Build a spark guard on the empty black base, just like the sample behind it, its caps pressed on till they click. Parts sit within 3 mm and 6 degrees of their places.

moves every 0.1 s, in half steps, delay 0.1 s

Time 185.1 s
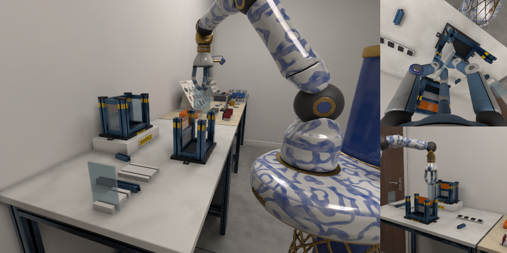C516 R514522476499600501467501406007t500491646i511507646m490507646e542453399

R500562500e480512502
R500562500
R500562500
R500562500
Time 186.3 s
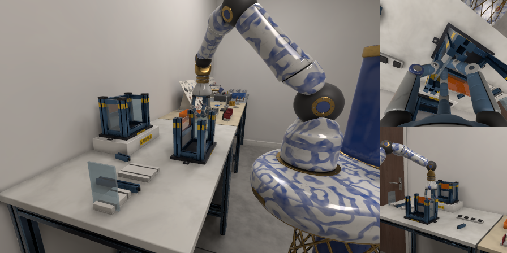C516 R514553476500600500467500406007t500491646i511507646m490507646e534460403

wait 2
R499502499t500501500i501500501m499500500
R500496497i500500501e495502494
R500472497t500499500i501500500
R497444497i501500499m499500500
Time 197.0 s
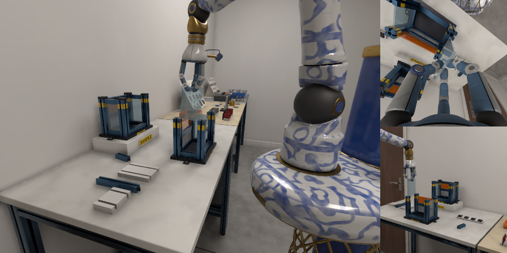C516 R502518432493600504469502405008t500491647i512507646m489508647e568439379

R493504504499500493500
R491504502499500493500
hold
R499500501499500499500
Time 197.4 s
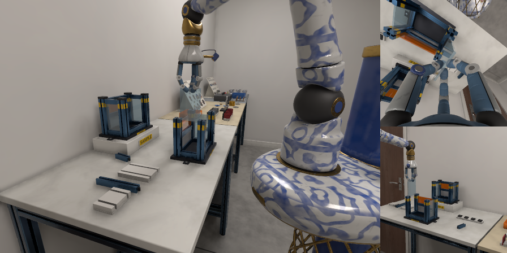C516 R500519433498600503469502405008t500491647i512507646m489508647e561441376

hold
R500500500
hold
hold
R500522500
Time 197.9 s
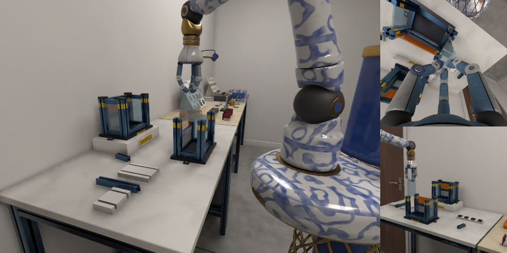C516 R500519433498600502469502405008t500491647i512507646m489508647e559442376

R500544500
R499556501e476510492
R500562500e471512491
R500562500
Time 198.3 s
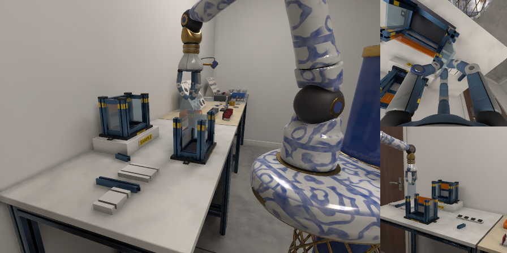C516 R500527433499600502469501405008t500491647i512507646m489507647e556443376

R501562501
R500562500
R500560500
R500552500
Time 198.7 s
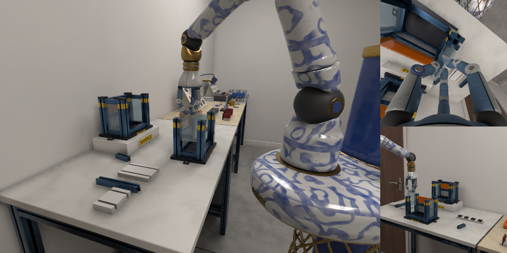C516 R500541433499600502469501405008t500491647i511507646m489507647e550446375

R500544500
R500530500
R500516500
R501510501
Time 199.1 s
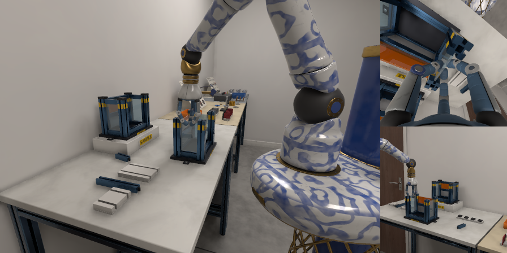C516 R500551433499600502469501405008t500491647i511507646m489507647e545448376

R501510501t500501499i500499501m499499500
R500506500i501499501m499498500
Rt500502498i501498501m498497499
Rt500504497m498496499
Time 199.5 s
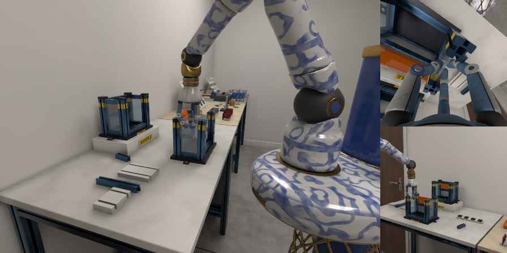C516 R500553433498600502469502405009t500490647i512508647m488508647e544449376

Rt500506497i501496500m498495499
Ri501497500m499497500
R499500499t500502500i500499500m500499500
R499496496t500499500i500501500m500501500
R500472497t500498500i501501500m499501500e510494491
R499446499500502500500t500498500i502501500m498501500
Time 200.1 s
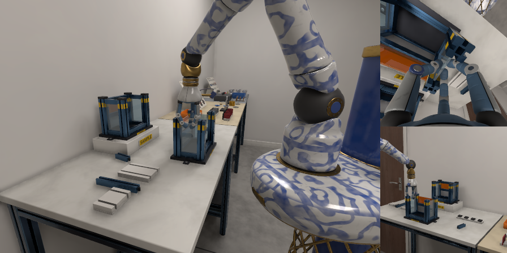C516 R500552432499600502469502405011t500489647i512508648m488508647e544448376

R492432494500512500500t500497500i503501500m497501500
R484436488500526500500t500494500i504501500m496501500
R472456474499544499500i502500499m498500500
R461478465497560500500t500497499m500499500
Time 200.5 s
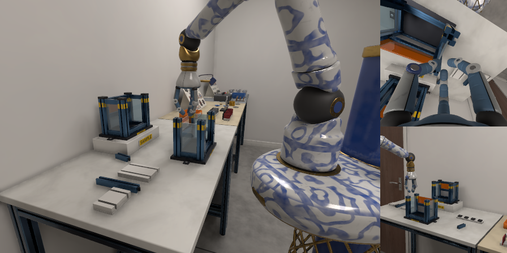C516 R498539430498600503455502410018t500484647i515509647m485509647e549446374

R454504461499570501500e462524461
R453522459499574501500e453534456
R451532458499576501500e450538459
R453534459497576503500e451538461
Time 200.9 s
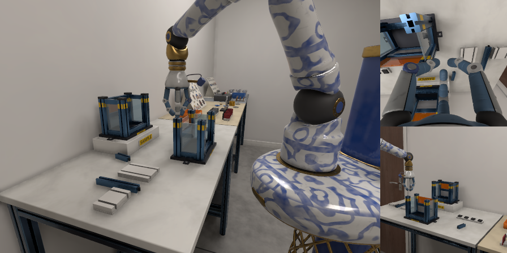C516 R488540422499600502416501446019t500483646i515509646m485508647e542450366

R453536459497576503500e454542461
R453536459499574501500e458544462
R454536461499574501500e461546462
R453534459498576504500e464548465
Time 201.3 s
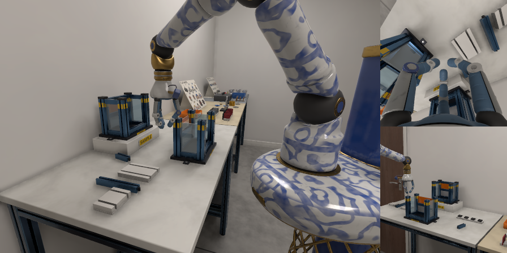C516 R477548413500600502400500501019t500483646i515509646m485508646e532460357

R453534459499576501500e466550466
R453534459499574501500e468552470
R451536461500574503500e470550473
R454536461500576503500e473550476
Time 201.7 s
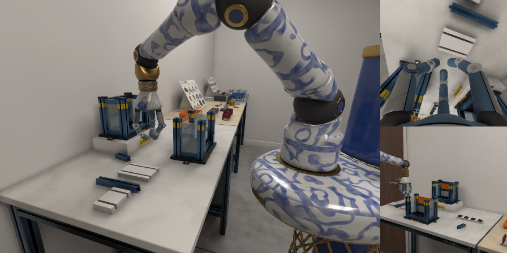C516 R466556404500600501417500556018t500483646i515509646m485508646e524472349

R454534461497576503500e476552479
R453534459497574503500
R453536459499574501500
R453536459499576501500
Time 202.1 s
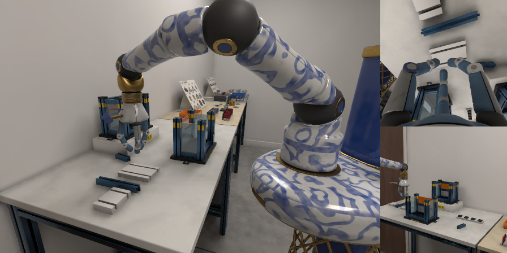C516 R456564394500600501461500592018t500483646i515509646m485508646e518483344

R454534461500576503500
R455532462500572503500e482552489
R465526470499558501500e485542495
R473520479499542501500
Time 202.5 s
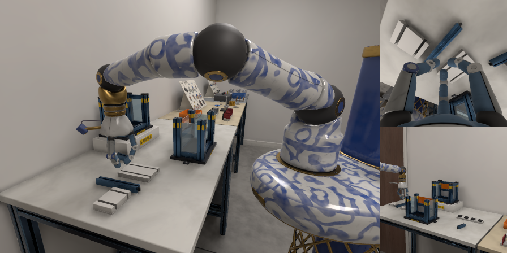C516 R446572386501600501515499599018t500483646i515509646m485508646e514495342

R485510489500522503500
hold
hold
hold
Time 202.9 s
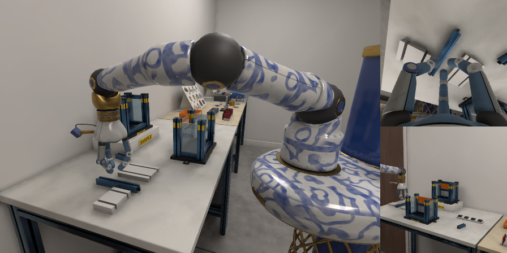C516 R443574384500600500530500596018t500483646i515509646m485508646e512498342

Rt500497500i503502500m497502500
Rt500491500i507504500m492505500
Rt500487500i511507500m488507500
hold
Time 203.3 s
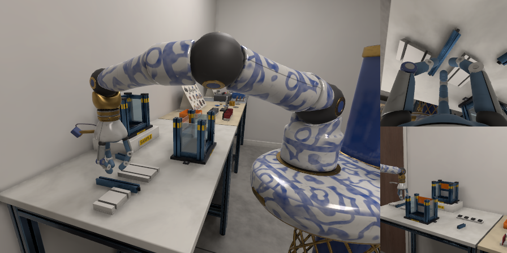C516 R443574384500600500529500596028t500477646i519511646m481511646e512498342

hold
Ri503501500
hold
hold
R501512501
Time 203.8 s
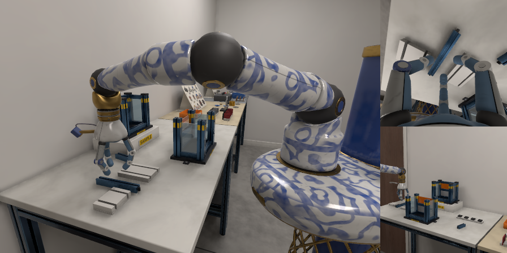C516 R443574384500600500529500596045t500469646i527515647m473515647e512498342

R501526501
R500530500500502500500
R500530500
R501532501
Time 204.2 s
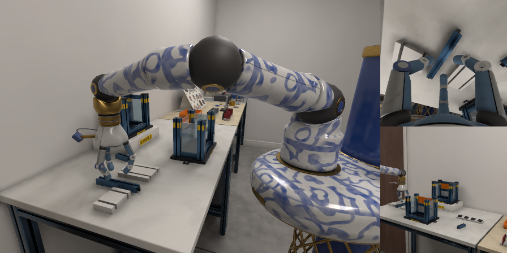C516 R444578384500600500530500595046t500469646i527515647m473515647e512500342

R500530500
R501528499
R500524500
R500514500
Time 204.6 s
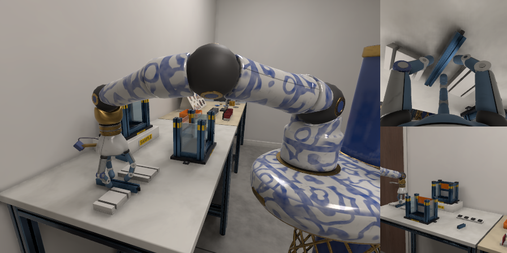C516 R444585384500600500530500595046t500469646i527515647m473515647e511503342

hold
hold
hold
Rt500509500i493496500m507496500
Rt500512501
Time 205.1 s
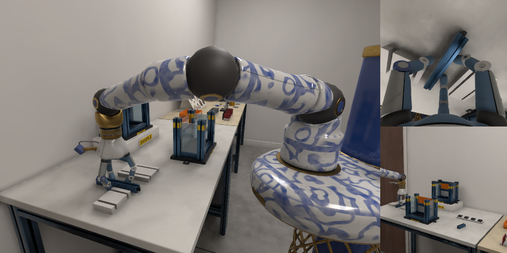C516 R444587384500600500530500595046t500469646i527515647m473515647e511504342

Rt500512500
hold
Rt500507499i498499500m503498500
Rt500509498i497497499m504497499
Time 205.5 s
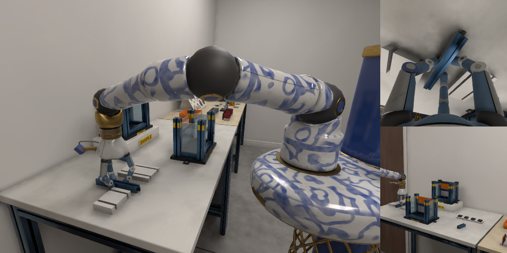C516 R444587384500600500530500595030t500480647i521513647m479513647e511504342

Rt500511497i496496499m505495499
Rt500512496i495494499m505493498
Rt500512494i495492498m505491497
Rt500513493i494490497m505489496
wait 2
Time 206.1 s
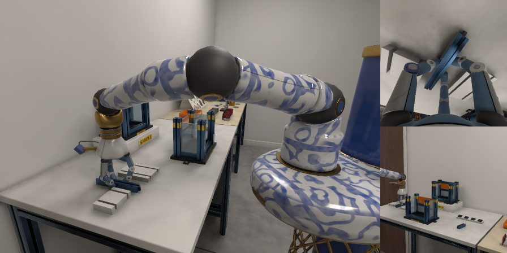C516 R444587384500600500530500595027t500482647i520513647m480513647e511504342

R500472500e501494499
R501444501
R504426504500498500500
R507420510499492499500
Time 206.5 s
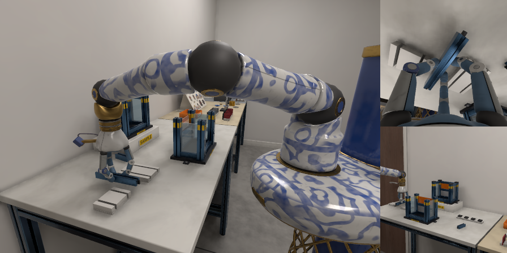C516 R444579384500600500530500595027t500482647i519513647m480512647e511502342

R518428529499480499500
R531436550500470500500e509460513
R539438562500462500500
R543438566500456500500
